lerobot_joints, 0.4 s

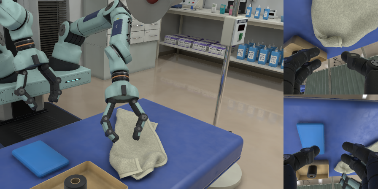R joints 38 16 44 124 -60 41 -60, 548 -251 170, 33 9 -94, 2 99 10, 49, tips 0 -37 177, 15 35 178, -15 35 178. L joints -9 67 27 65 -72 38 -76, 830 -132 110, 52 -35 -78, 56 83 0, 46, tips 0 35 177, 15 -34 178, -15 -34 178. Torso joints 153. Camera 1395 -732 569, -60 71 -36, 74 66 7
{"right_j1.pos": 38.0, "right_j2.pos": 15.7, "right_j3.pos": 44.3, "right_j4.pos": 123.8, "right_j5.pos": -59.6, "right_j6.pos": 40.7, "right_j7.pos": -59.9, "right_grip.pos": 32, "right_thumb_x.pos": 0.0, "right_thumb_y.pos": -36.8, "right_thumb_z.pos": 176.8, "right_index_x.pos": 15.2, "right_index_y.pos": 35.3, "right_index_z.pos": 177.8, "right_middle_x.pos": -15.2, "right_middle_y.pos": 35.1, "right_middle_z.pos": 177.9, "left_j1.pos": -9.3, "left_j2.pos": 66.5, "left_j3.pos": 27.3, "left_j4.pos": 64.7, "left_j5.pos": -72.3, "left_j6.pos": 37.8, "left_j7.pos": -76.1, "left_grip.pos": 30, "left_thumb_x.pos": 0.0, "left_thumb_y.pos": 35.0, "left_thumb_z.pos": 176.7, "left_index_x.pos": 15.2, "left_index_y.pos": -34.0, "left_index_z.pos": 177.8, "left_middle_x.pos": -15.2, "left_middle_y.pos": -33.7, "left_middle_z.pos": 178.0, "t1.pos": 153.3}

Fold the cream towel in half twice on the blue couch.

{"right_j1.pos": 38.1, "right_j2.pos": 15.6, "right_j3.pos": 44.3, "right_j4.pos": 123.9, "right_j5.pos": -59.6, "right_j6.pos": 40.7, "right_j7.pos": -59.9, "right_grip.pos": 33, "right_thumb_x.pos": 0.0, "right_thumb_y.pos": -36.9, "right_thumb_z.pos": 176.6, "right_index_x.pos": 15.2, "right_index_y.pos": 35.3, "right_index_z.pos": 177.7, "right_middle_x.pos": -15.2, "right_middle_y.pos": 35.8, "right_middle_z.pos": 177.8, "left_j1.pos": -4.4, "left_j2.pos": 53.9, "left_j3.pos": 25.6, "left_j4.pos": 82.3, "left_j5.pos": -69.2, "left_j6.pos": 37.3, "left_j7.pos": -63.2, "left_grip.pos": 31, "left_thumb_x.pos": 0.0, "left_thumb_y.pos": 35.6, "left_thumb_z.pos": 176.2, "left_index_x.pos": 15.2, "left_index_y.pos": -34.3, "left_index_z.pos": 177.9, "left_middle_x.pos": -15.2, "left_middle_y.pos": -33.9, "left_middle_z.pos": 177.7, "t1.pos": 153.2}
